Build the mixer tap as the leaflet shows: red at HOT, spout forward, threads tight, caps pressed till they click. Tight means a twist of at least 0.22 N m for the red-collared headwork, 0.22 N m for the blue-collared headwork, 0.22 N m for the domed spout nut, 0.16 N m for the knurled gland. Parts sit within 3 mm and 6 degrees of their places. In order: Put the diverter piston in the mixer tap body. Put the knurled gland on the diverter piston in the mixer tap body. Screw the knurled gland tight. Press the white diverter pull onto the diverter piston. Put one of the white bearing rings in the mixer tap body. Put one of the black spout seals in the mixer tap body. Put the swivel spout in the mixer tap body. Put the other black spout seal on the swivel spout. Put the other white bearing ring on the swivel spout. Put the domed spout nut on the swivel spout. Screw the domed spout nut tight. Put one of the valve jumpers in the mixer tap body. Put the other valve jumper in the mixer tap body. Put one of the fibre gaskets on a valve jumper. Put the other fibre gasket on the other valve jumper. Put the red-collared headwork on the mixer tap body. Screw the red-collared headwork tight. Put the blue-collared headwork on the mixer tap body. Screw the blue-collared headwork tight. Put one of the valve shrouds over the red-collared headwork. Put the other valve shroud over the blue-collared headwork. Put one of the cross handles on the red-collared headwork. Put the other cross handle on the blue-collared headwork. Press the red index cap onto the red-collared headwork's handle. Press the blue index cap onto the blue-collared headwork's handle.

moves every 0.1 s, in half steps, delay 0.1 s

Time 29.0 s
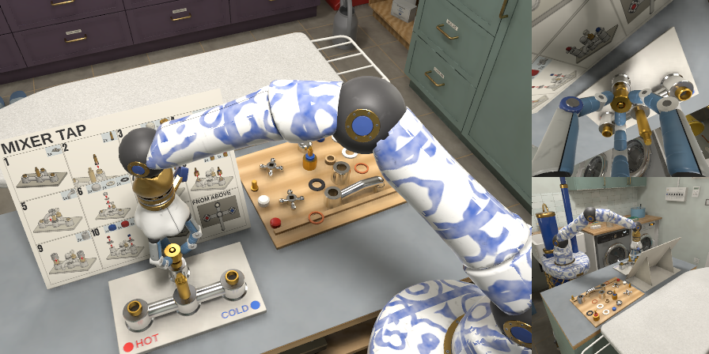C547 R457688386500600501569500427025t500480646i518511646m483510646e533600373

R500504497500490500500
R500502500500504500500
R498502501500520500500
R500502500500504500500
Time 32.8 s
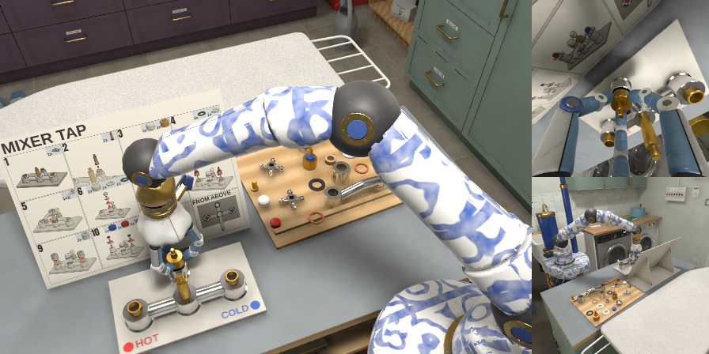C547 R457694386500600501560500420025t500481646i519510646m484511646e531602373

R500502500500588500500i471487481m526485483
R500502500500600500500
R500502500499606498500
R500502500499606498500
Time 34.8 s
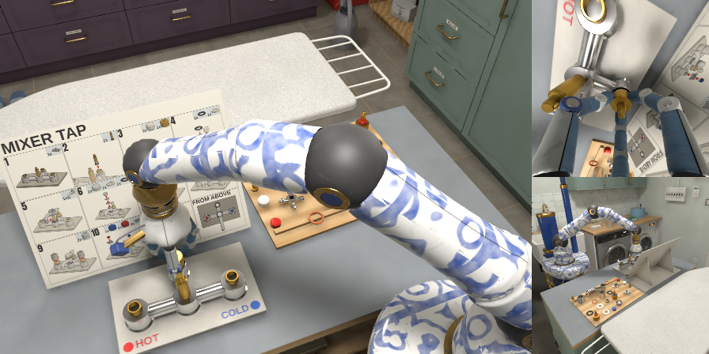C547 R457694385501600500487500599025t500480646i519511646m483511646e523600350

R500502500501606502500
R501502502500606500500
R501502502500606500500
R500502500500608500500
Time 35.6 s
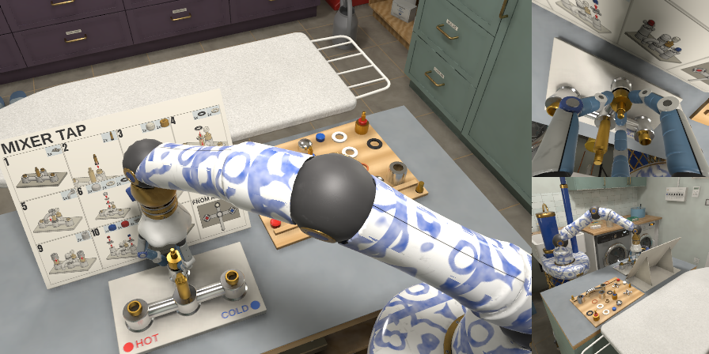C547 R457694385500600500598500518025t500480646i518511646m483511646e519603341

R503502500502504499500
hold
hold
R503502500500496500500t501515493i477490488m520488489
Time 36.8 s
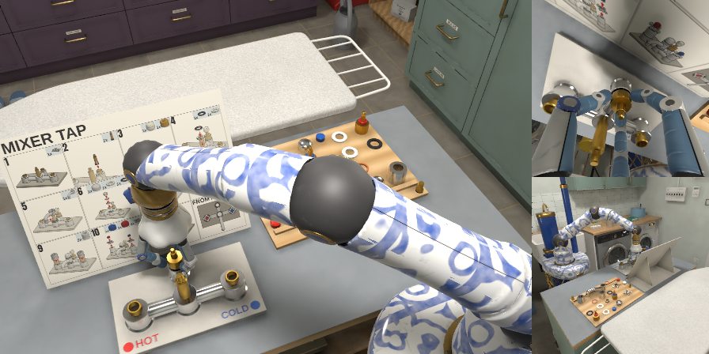C547 R457694385500600500591500540033t500476646i522513646m480513647e519603342

R500498500500396500500i501500500
R500500500500394500500
R501500502500394500500
R501498502500394500500
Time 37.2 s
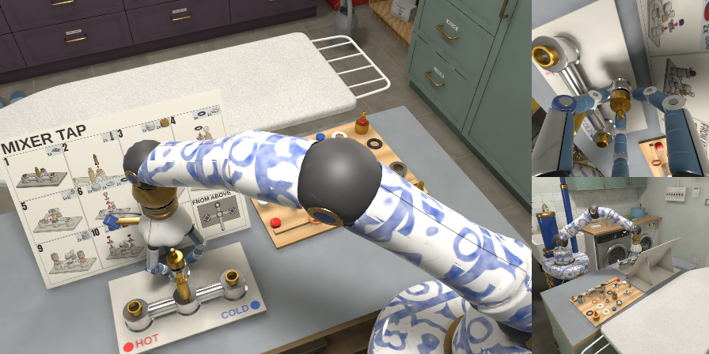C547 R457694385500600500539500592041t500472646i525514646m476514647e521601347

R500498500500396500500
R500500500500394500500
R500500500500394500500
R502500499500394500500
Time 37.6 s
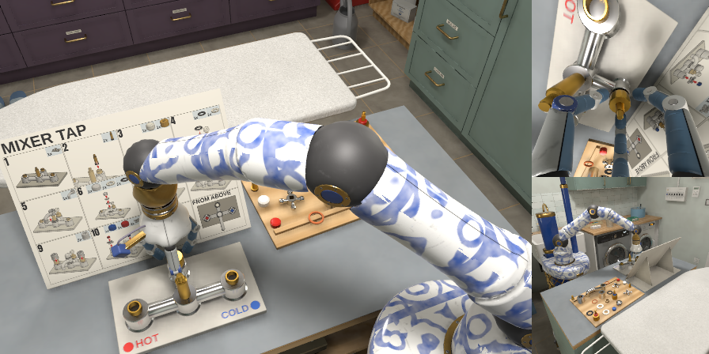C547 R457694386500600501464500593040t500473646i525514646m476515647e523600352

R500500500500396500500
R498500501500396500500e505500516
R500500500500394500500
R502498499500394500500
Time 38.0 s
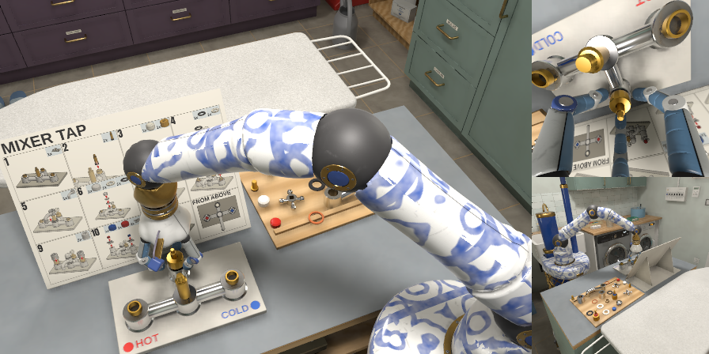C547 R457694386500600500410500543041t500472646i525514646m476515647e525599356

R501500502500394500500
R500500500500394500500
R500500500502394499500
R500498500500394500500
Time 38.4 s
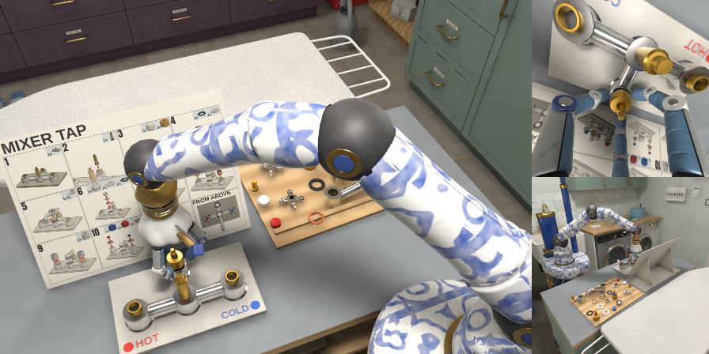C547 R457694386500600500405500468041t500472646i525514646m476515647e527599361

R500500500500394500500
R500500500500394500500
R502500499500396500500
R500500500500394500500
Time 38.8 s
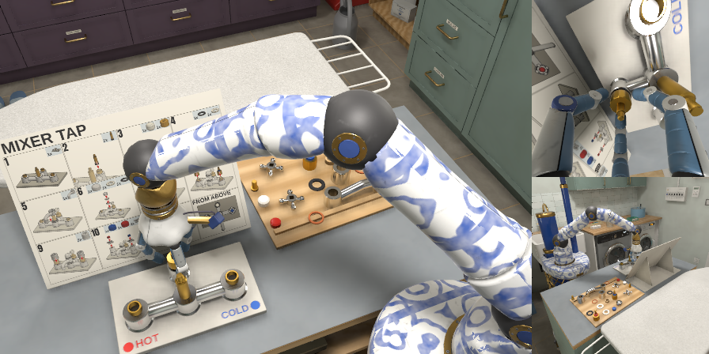C547 R457694386500600501455501411041t500472646i525514646m476515647e529600366

R500500500500402500500
R500498500500436500500
hold
R502500499500496500500
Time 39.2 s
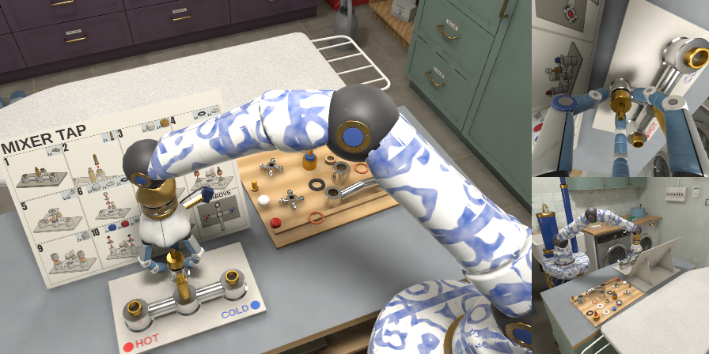C547 R457694386501600500518500402041t500472646i525514646m476515647e530601370

hold
R500500500
Rt500503500i498499500m503498499
Rt500505500i496498500m505497499
Rm504497500
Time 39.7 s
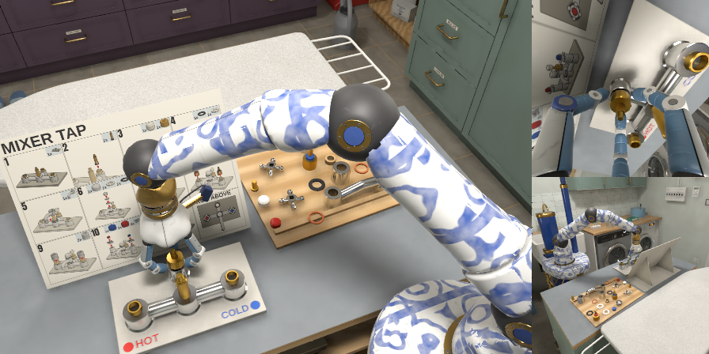C547 R457694386501600501520500402040t500473646i524514646m476514647e530601371

Rt500505500i496498500m504497500
Rt500505500i496498500m503498500
Rt500499500i496498500m504497500
R500500500500502500500t500501500i500499500m501499500
R500500500500516500500t500510496i490494495m511494495
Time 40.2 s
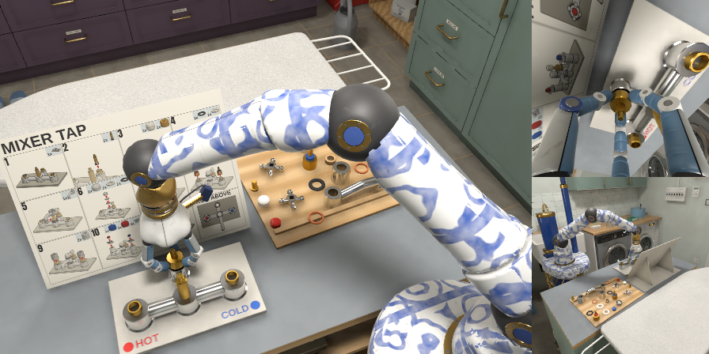C547 R457694386501600501519500402029t500478647i520511647m481511647e530601371

R501500502500532500500t500518492i481489489m520489488
R501500502500552500500t500520490i477487486m523486485
R502498499500570500500t500519490i477488486m523485485
R502498499500590500500t500520489i475487485m523484484
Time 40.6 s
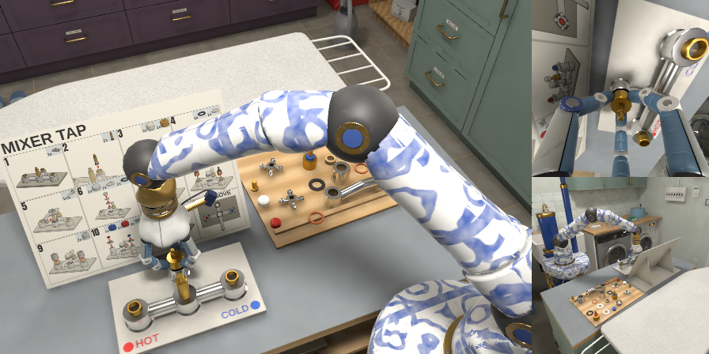C547 R457695386501600500498500400025t500480646i519510646m483511646e530601369

R502498499500602500500t500521489i474486484m525483483
R500498500500610500500
R500498500500612500500
R500498500500612500500
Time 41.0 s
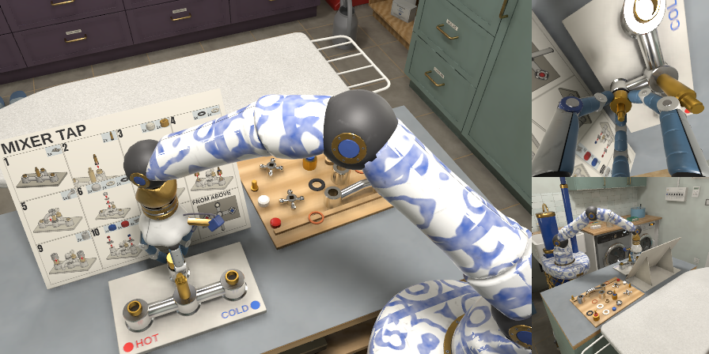C547 R457695386500600501433501425025t500480646i518510645m483511646e528600365

R500498500500610500500e489496468
R500498500500608500500
R500498500500610500500
R500498500500612500500
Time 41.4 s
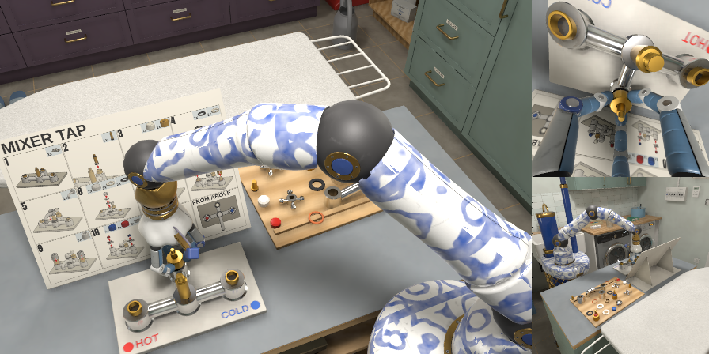C547 R457695386501600500400501496025t500480646i519510645m483511646e526599359

R500498500500612500500i473487484m524482483
R500498500500610500500
R500498500500610500500
R500498500500610500500
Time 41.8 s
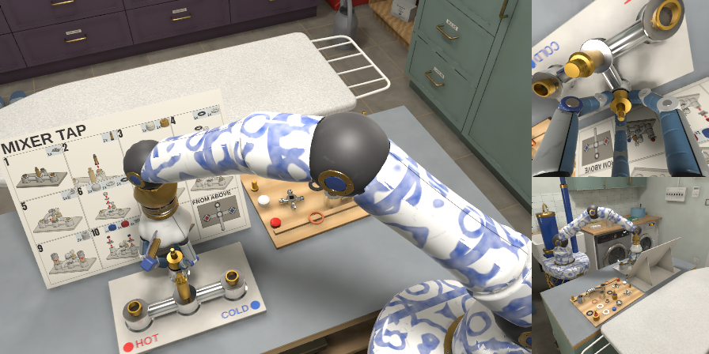C547 R457694386501600500428500570025t500480646i518510645m483510646e524599354

R500498500501610502500
R500498500501610502500
R500498500500612500500
R500500500500612500500
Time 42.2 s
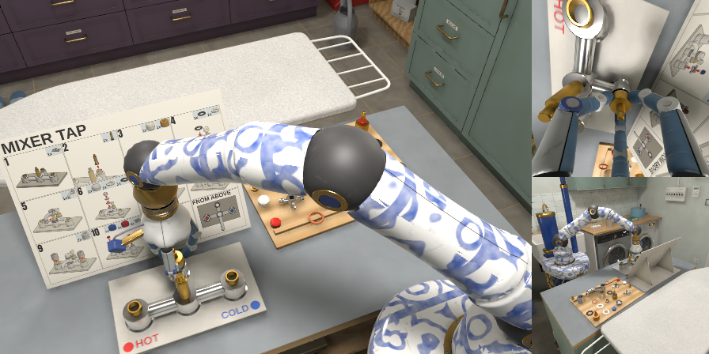C547 R457694386500600500500500600025t500480646i518510645m482510646e522600349

R500500500500610500500
R501498502500610500500
R501498502500610500500e486512471
R501500502500612500500
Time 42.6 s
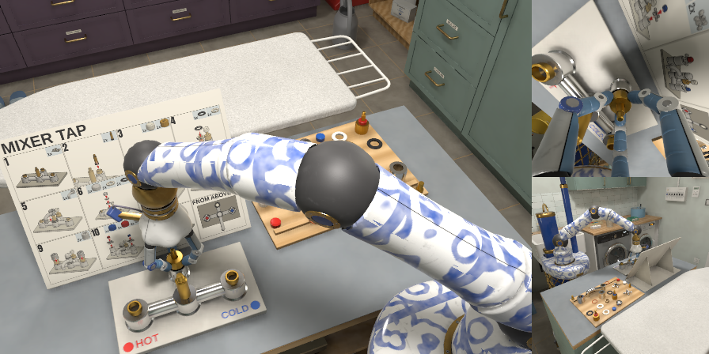C547 R457695385500600500572500570025t500480646i518510645m482510646e520602345

R500500500500604500500
R500498500502566499500
hold
hold
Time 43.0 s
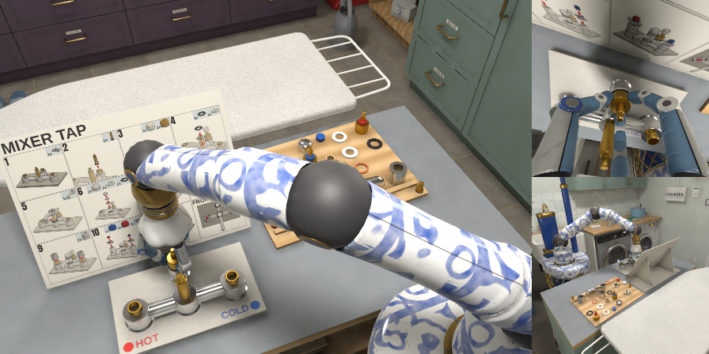C547 R457695385500600500600500509025t500480646i518510645m482510646e518604340

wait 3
R501498502
hold
hold
R501496502500496500500t500511495i487492493m514491493
R501496502500492500500t500501500i499500500m501500500
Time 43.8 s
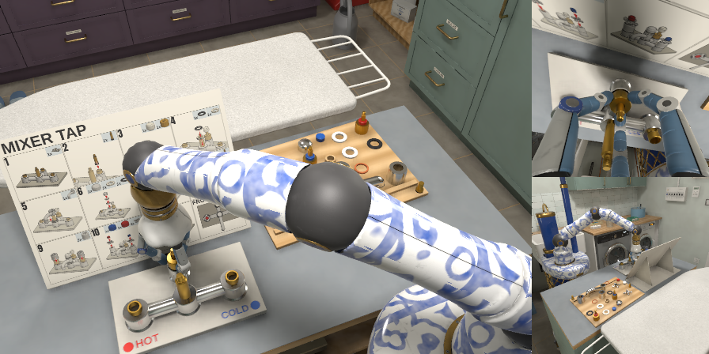C547 R457694385501600500600499508025t500480646i517511645m482510646e518604340

R501498502500490500500t500499500i501500500m500501500
R500498500500486500500t500499500i501501500m500501500
R500498500500476500500t500499499i502501499m500501499
R502500499500462500500t500498499i502501499m499501499
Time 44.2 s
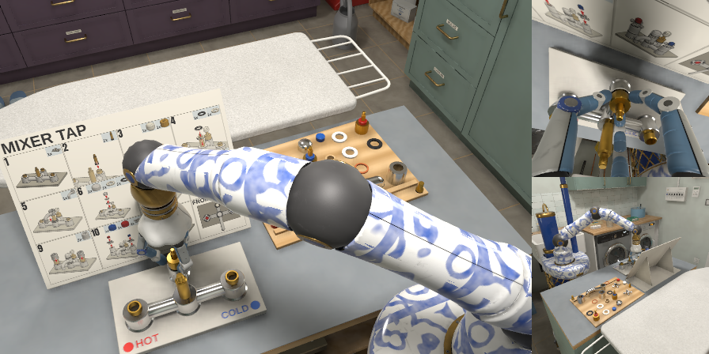C547 R457694386501600500599499517030t500477647i519512646m479511647e518604340

R503500500500436500500t500495499i505502500m497503499
R500500500500410500500t500495500m496503500
R500500500500398500500i503501501m497502500
R500498500500394500500t500499501
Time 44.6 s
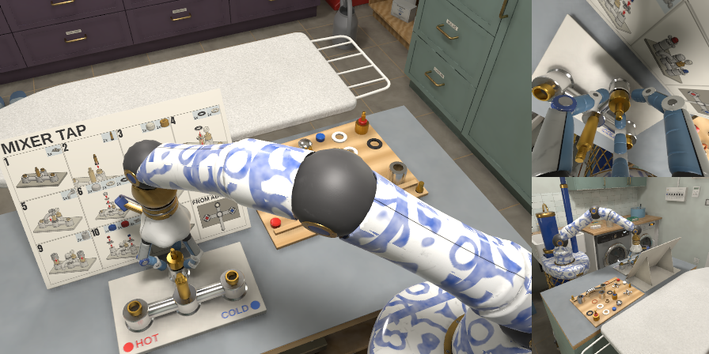C547 R457694386500600501577499564039t500472646i523514646m476514646e519602343

R500498500500394500500
R500500500500394500500
R500500500500394500500
R500498500500394500500m500500501
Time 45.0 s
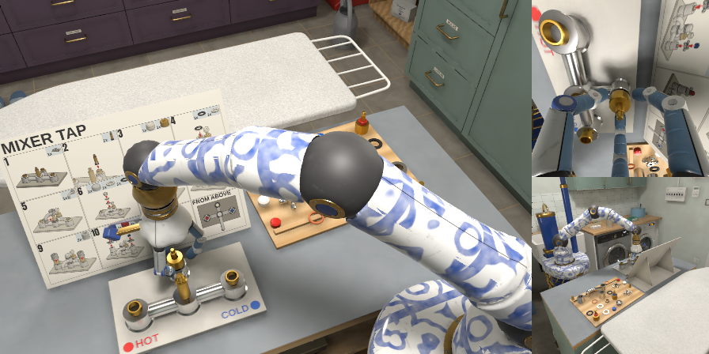C547 R457694386500600501511499599040t500472647i524514646m476514646e522600348

R500498500499394498500
R500500500499396498500
R502502499500394500500
R503500500500394500500e509496519
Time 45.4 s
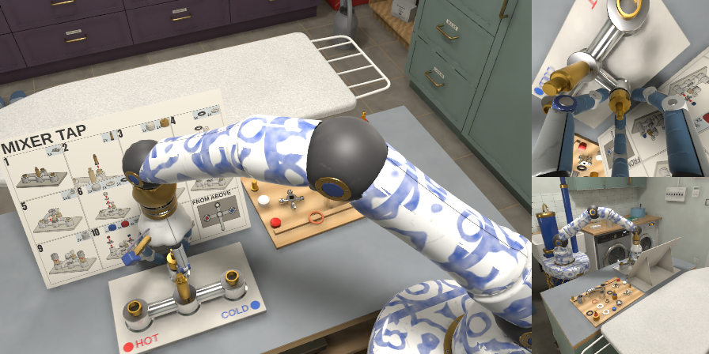C547 R457694386501600501439500579040t500472647i524514646m475514647e524600353

R501498502500396500500
R500498500500394500500
R500498500500394500500
R500500500500396500500
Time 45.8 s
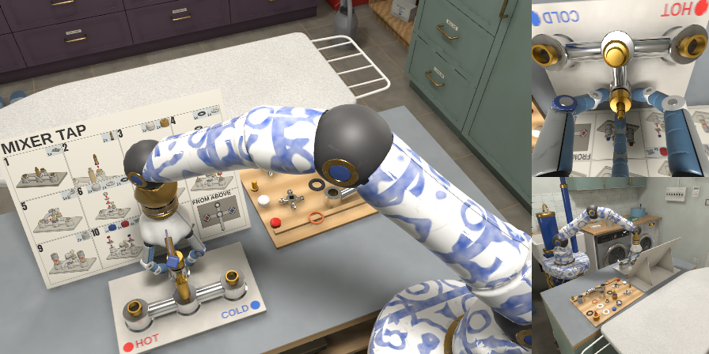C547 R457694386500600501401500515040t500472647i524514646m475514647e526599357

R500500500500394500500
R502500499500394500500
R502500499500394500500
R500500500502394499500
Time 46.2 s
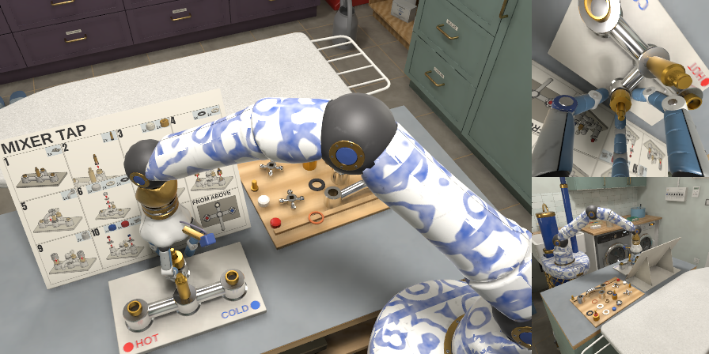C547 R457694386500600501419500442040t500472647i524514646m476514647e528599363

R500500500502394499500
R500500500500394500500
R500498500500396500500e506506518
R501498502500402500500
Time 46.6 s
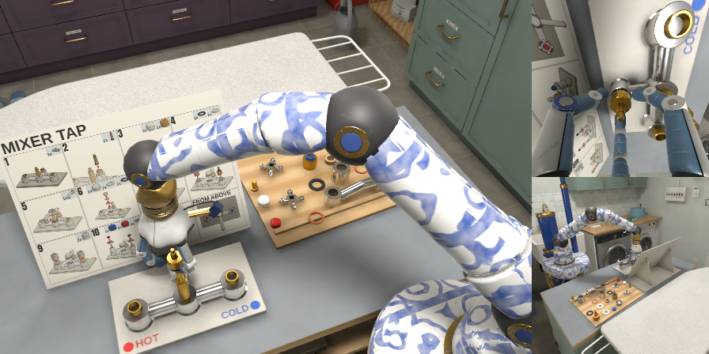C547 R457694386500600501482501402040t500472647i524514646m476514647e529600368

R500500500500438500500
R500500500500476500500
R500500500500496500500
hold
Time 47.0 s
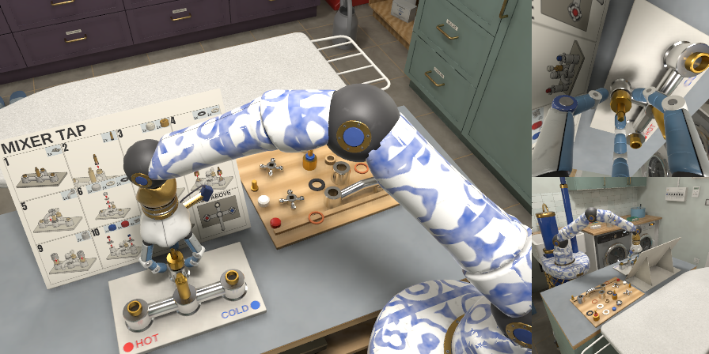C547 R457694386500600501519501402040t500472647i524514646m476514647e530601370

Rt500503500i498499501m503498500
Rt500505500i497498501m505497500
Rt500505500i496498500m505497500
Rt500505500i495497500m505497500
Rt500505500i495497500m505497500
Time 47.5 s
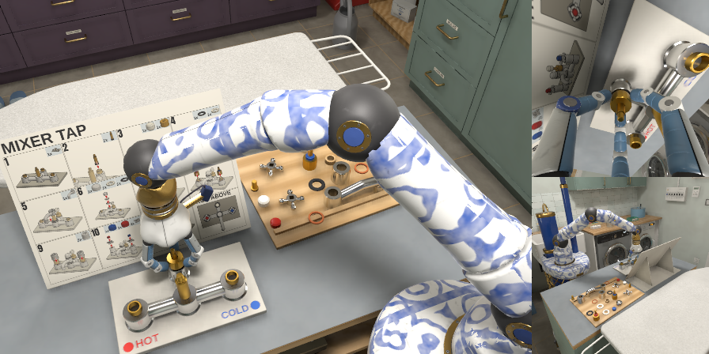C547 R457694386500600501519501402031t500477647i521512647m480512647e530601370

Rt500505500i498499500m501500499
Rt500508496i489494494m512494494
Rt500516492i479488488m522487487
R502500499500502500500t500516491i479487487m523487486
R502498499500516500500t500515493i481488489m521488488
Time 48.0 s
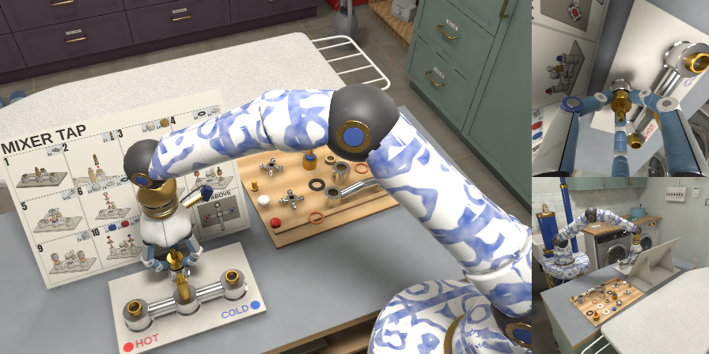C547 R457695386500600501519501402026t500480646i518511646m481511647e530601370

R500498500500532500500
R500498500500552500500
R502498499500570500500i480490489
R502498499500590500500t500516492i478490488m521487488
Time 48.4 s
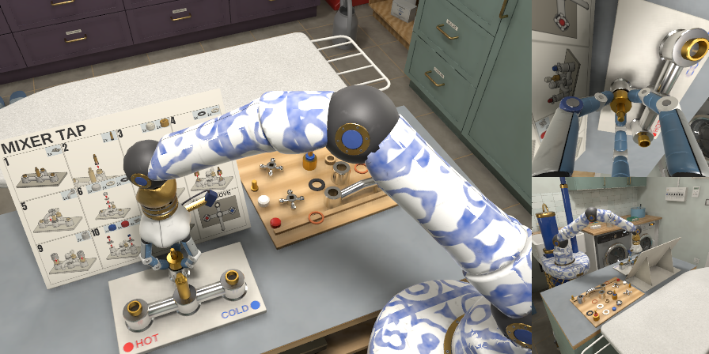C547 R457695386500600501497501400026t500480646i519510646m482511646e530601369

R502498499500602500500t500518491i476488486m523485486
R500498500500608500500t500520489i474487483m526484483
R500498500500612500500t500521489i472486483m527483482
R500498500500612500500
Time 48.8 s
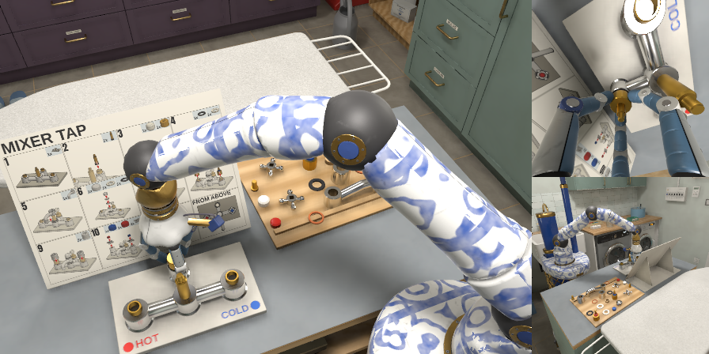C547 R457695386501600501433501425025t500480646i519510646m482511646e528600364

R500498500500610500500
R500498500500610500500
R500498500500612500500
R500498500500610500500
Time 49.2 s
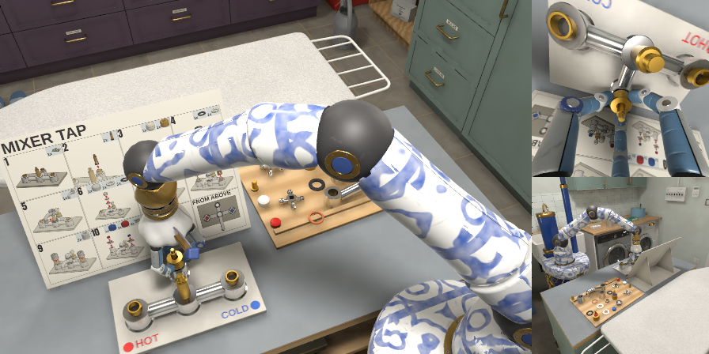C547 R457695386501600501400501497025t500480646i519510646m483511646e526599360

R500498500500610500500
R500498500501610502500
R500498500501610502500e489500468
R498498501500612500500
